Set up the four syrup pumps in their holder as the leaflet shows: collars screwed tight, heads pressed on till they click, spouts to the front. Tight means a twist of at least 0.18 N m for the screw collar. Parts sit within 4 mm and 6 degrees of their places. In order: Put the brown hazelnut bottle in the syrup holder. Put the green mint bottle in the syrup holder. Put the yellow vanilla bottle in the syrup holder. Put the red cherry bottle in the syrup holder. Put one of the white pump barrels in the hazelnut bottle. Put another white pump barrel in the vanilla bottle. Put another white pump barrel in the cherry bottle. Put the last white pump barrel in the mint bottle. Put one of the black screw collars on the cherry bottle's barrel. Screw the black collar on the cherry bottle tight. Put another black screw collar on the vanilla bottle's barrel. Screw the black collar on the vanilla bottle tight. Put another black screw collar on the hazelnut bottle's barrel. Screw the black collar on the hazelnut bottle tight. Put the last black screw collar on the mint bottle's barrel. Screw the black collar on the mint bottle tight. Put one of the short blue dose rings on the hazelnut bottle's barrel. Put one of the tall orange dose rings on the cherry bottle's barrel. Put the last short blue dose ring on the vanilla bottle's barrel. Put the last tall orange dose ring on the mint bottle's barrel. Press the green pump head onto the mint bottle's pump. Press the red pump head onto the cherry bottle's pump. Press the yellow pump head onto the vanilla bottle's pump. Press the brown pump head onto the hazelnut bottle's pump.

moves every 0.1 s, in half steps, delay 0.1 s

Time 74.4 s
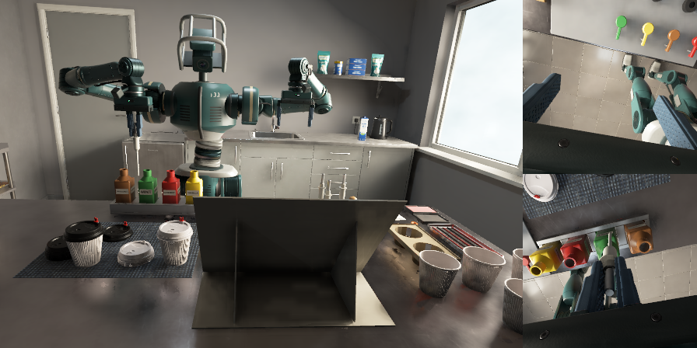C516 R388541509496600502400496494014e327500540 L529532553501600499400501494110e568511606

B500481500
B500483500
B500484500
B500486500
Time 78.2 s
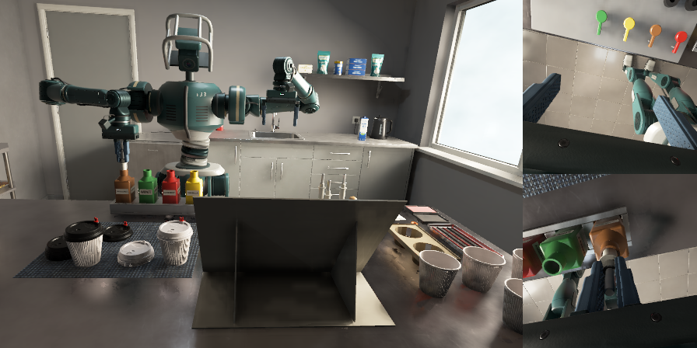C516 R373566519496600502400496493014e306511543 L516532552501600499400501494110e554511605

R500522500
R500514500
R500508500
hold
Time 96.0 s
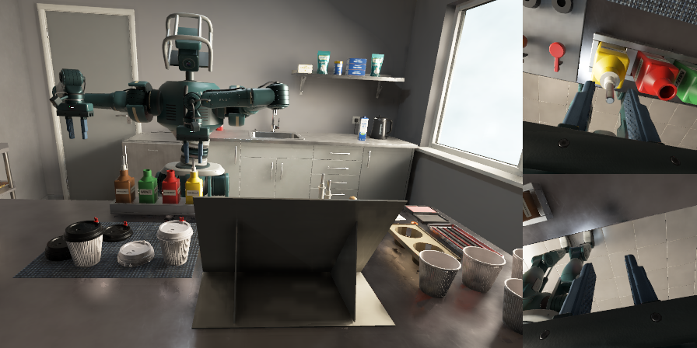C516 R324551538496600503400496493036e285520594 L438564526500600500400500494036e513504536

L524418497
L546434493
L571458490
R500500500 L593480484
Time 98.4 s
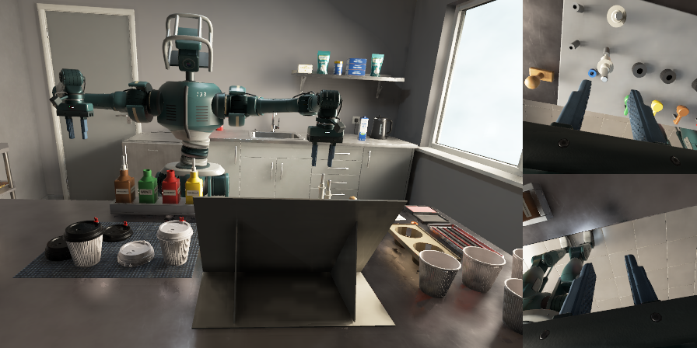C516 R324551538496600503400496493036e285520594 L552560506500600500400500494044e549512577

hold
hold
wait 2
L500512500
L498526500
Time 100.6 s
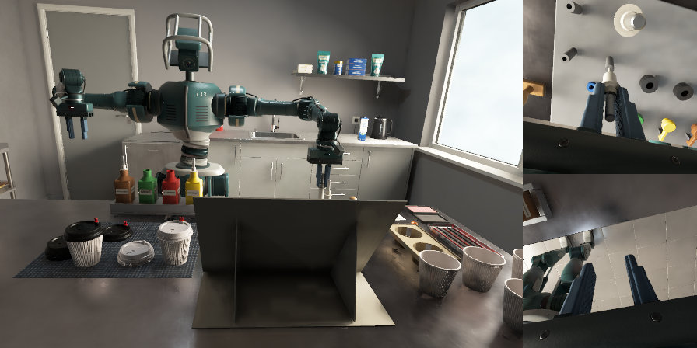C516 R323551538496600503400496493036e285520594 L553577506501600499400501493014e549517576

hold
L500496500
L500488500
L500474500
L500458500
L498444500
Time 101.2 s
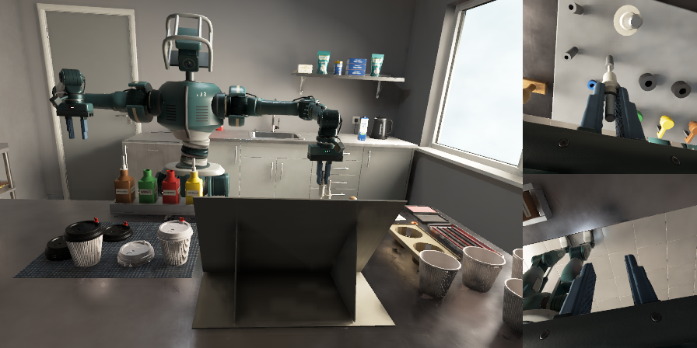C516 R324551538496600503400496493036e285520594 L553574506501600499400501493014e549516577

L498434500
L500438500
L500452500e497480494
L500470498
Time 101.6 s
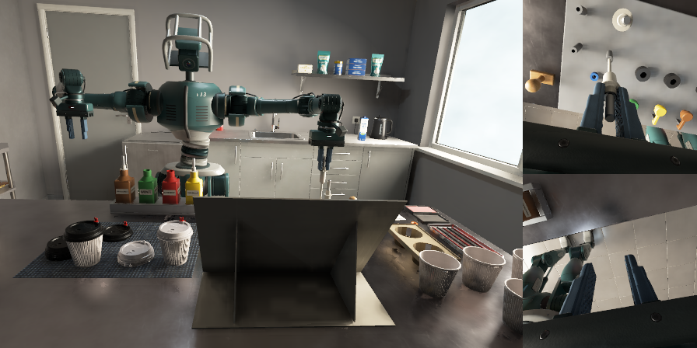C516 R323551538496600503400496493036e285520594 L553561506501600499400501493014e549513577

hold
L500498500
hold
hold
L489490510
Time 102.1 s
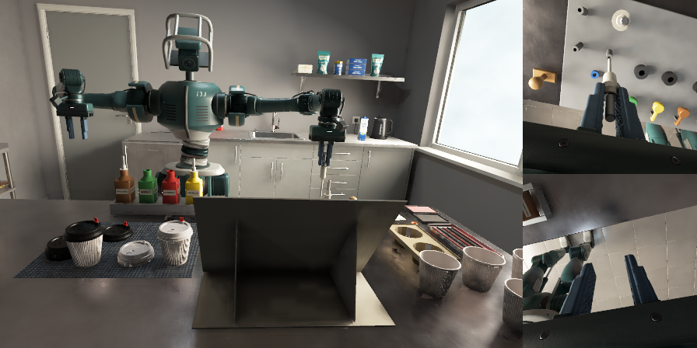C516 R324551538496600503400496493036e285520594 L553559506501600499400501493014e549511576

L475476520
L458458532
L445448540
L434440548
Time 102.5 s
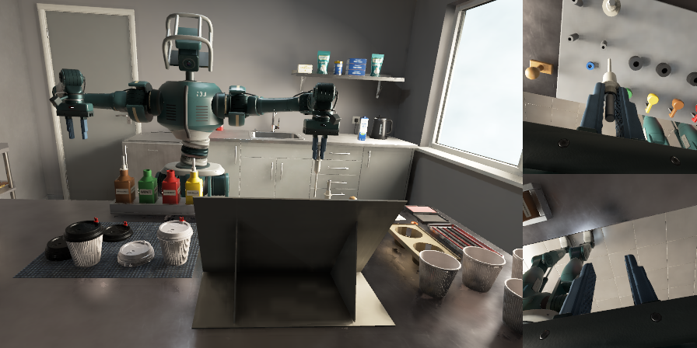C516 R324551538496600503400496493036e285520594 L547553510501600499400501493014e550511580

L427434551
L425434551
L425434551
L422436550
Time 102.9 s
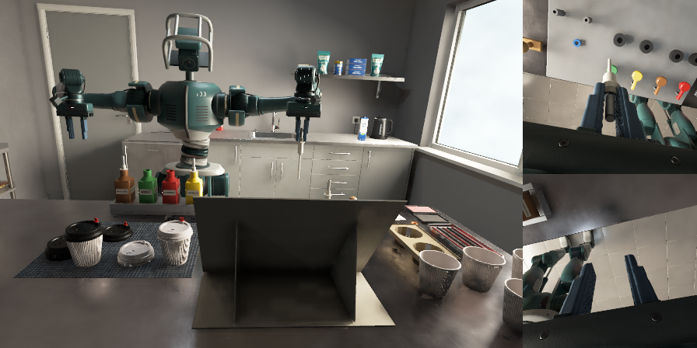C516 R323551538496600503400496493036e285520594 L532539521501600498400501493014e551510585

L418442546
L411454539e492474487
L404468532
L395484526
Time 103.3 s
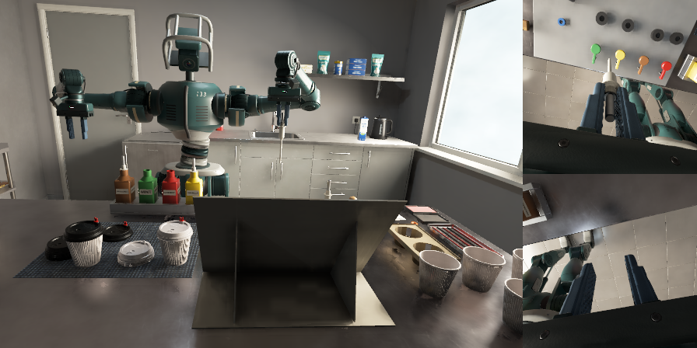C516 R324551538496600503400496493036e285520594 L517529529501600498400501493014e551506585

L390494520
L385500517
L385502517
L385502517e461458443
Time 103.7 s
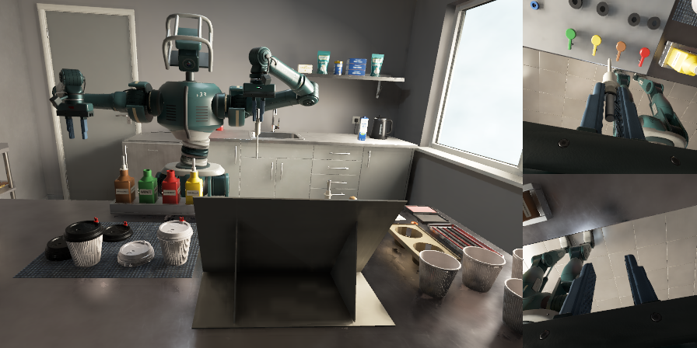C516 R324551538496600503400496493036e285520594 L492527534502600499400501493014e547501576

L387500515e455454442
L387500515e446454437
L387500515e438458436
L386502511e430460435
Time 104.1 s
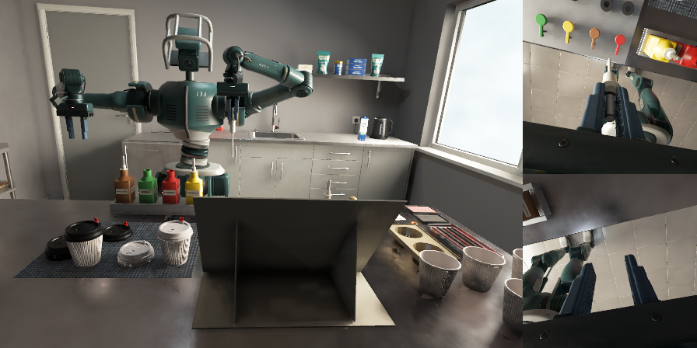C516 R324551538496600503400496493036e285520594 L469527537502600499400501493014e538492564

L385504503e422462435
L387510490e416468436
L392518477e410478438
L396524465e406490441
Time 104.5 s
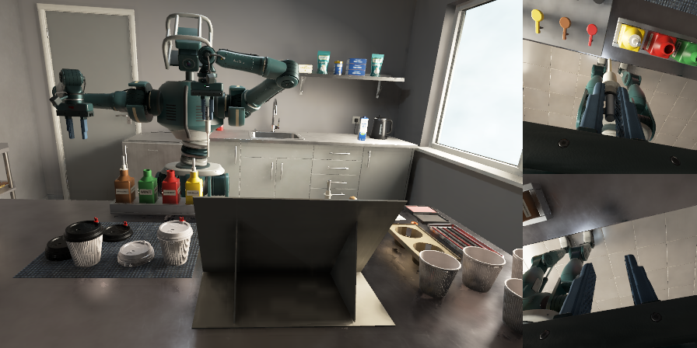C516 R323551538496600503400496493036e285520594 L446529537501600499400501493014e522484551

L397528457500502502500e405498445
L403528456e408502453
L411524460
L431518468
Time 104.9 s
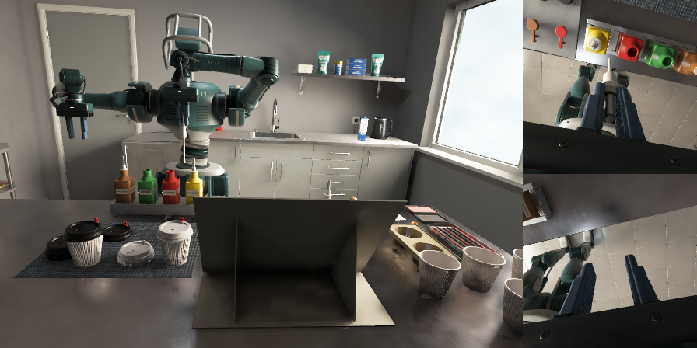C516 R323551538496600503400496493036e285520594 L428533530501600500400501494014e503483540

L450512477
L474508488
L491504495
hold
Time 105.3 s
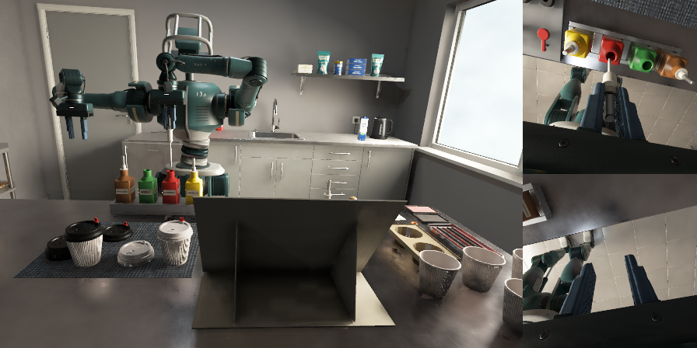C516 R323551538496600503400496493036e285520594 L417536525501600499400501494014e493484535

hold
L500510498
L499524496
L497546496
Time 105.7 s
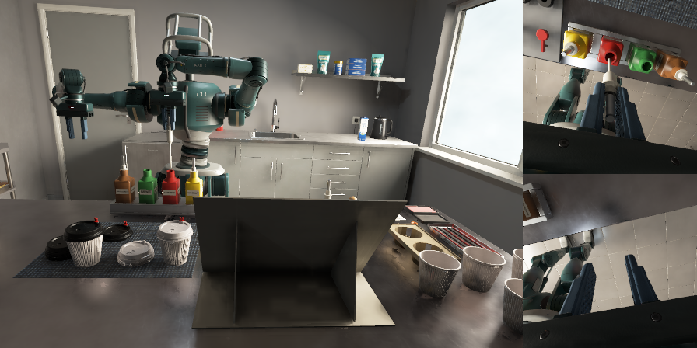C516 R323551538496600503400496493036e285520594 L417538525501600499400501494014e493484535

L498566498
L500580500e500530488
L502582500e500530488
L500570500
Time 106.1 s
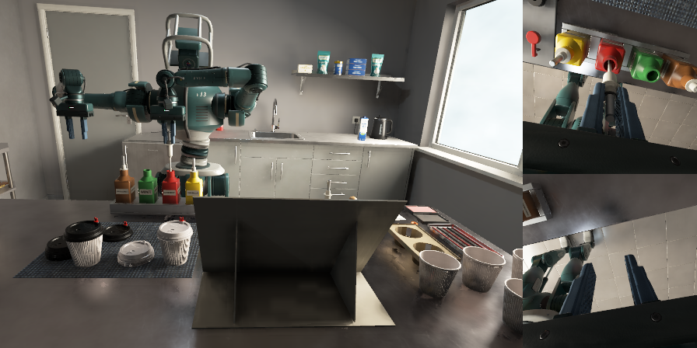C516 R323551538496600503400496493036e285520594 L417552524501600499400501494014e493490533

L500558500
L500546500
L500538500
L500536500
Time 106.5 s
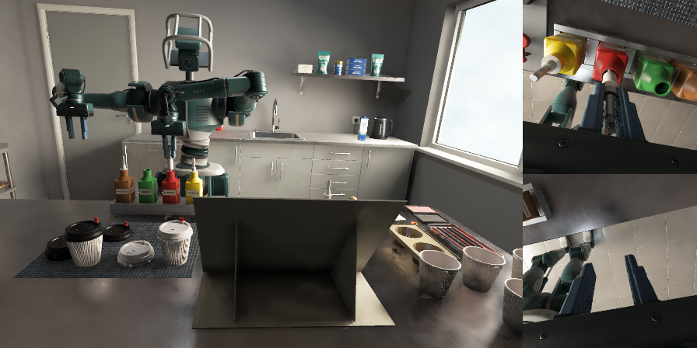C516 R323551538496600503400496493036e285520594 L417563524501600499400501494014e492495531

L500538500
L500538500
L500532500
L500524500
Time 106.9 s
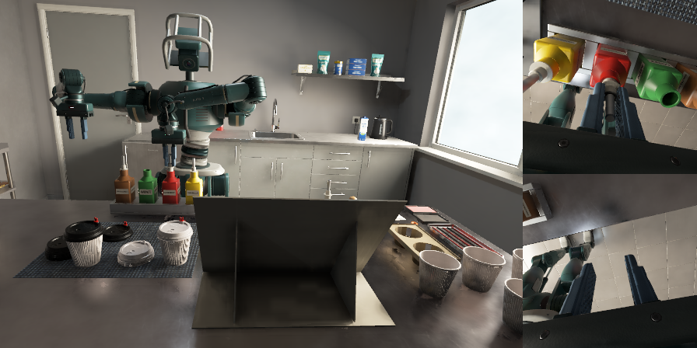C516 R323551538496600503400496493036e285520594 L417570524501600499400501494014e492499529

L500514500
L500506500
hold
hold
L500500500500500500522
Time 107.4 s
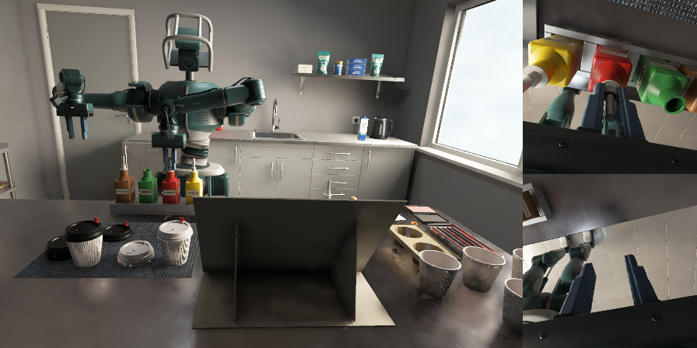C516 R323551538496600503400496493036e285520594 L417574524501600499400501494014e491501529

hold
hold
hold
L500498500
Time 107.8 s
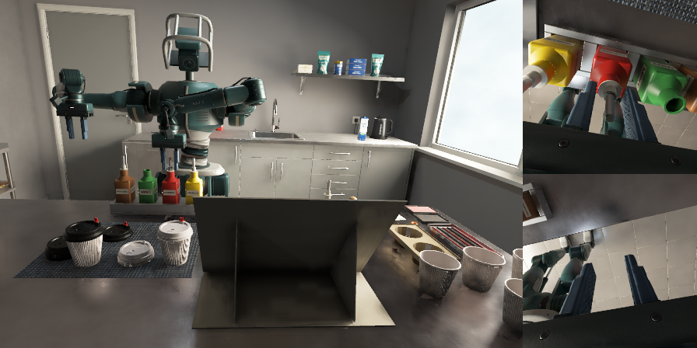C516 R323551538496600503400496493036e285520594 L417574524501600499400501494036e491501529

L500488500
L500474500e501480506
L500452500
L500432500500500500508
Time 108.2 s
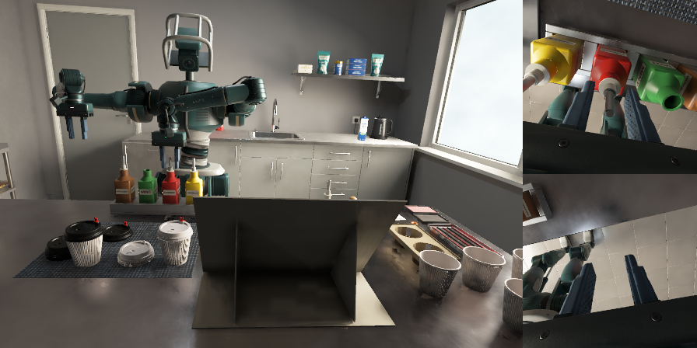C516 R324551538496600503400496493036e285520594 L417571524501600499400500494036e492500529

L504414499
L514410496
L533424491
L557444486e550476523
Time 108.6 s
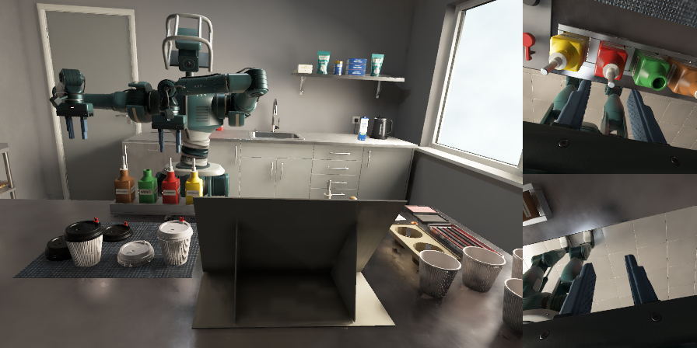C516 R323551538496600503400496493036e285520594 L418555524500600499400500494044e494492532

L582470478e571490528
L601488471e584504532
L610500468
L612502467
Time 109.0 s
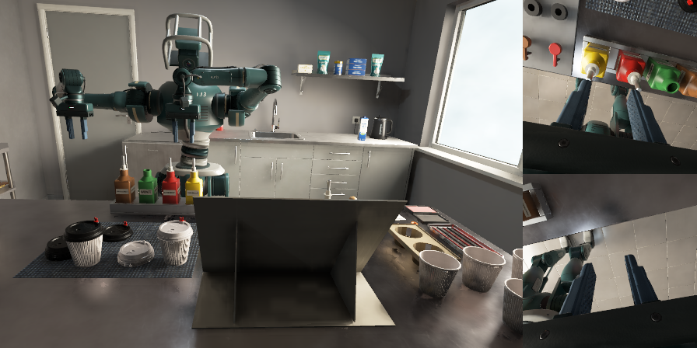C516 R323551538496600503400496493036e285520594 L434547520500600499400500494044e507490538

L613504469
L611502470
L611500470e561514546
L611500470e555512546
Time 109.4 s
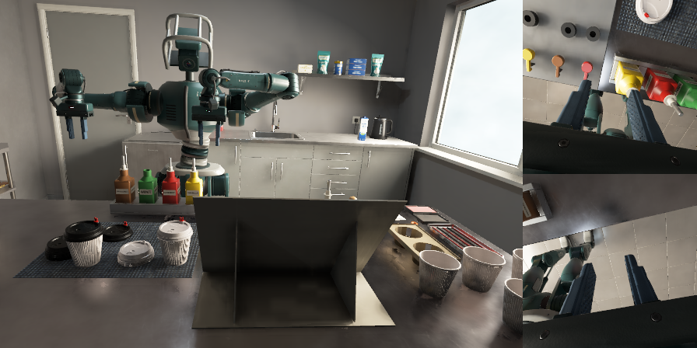C516 R324551538496600503400496493036e285520594 L457547513500600499400500494044e524495546

L611500470e549516545
L611500470e542520540
L611498470e536516537
L611498470e532514536
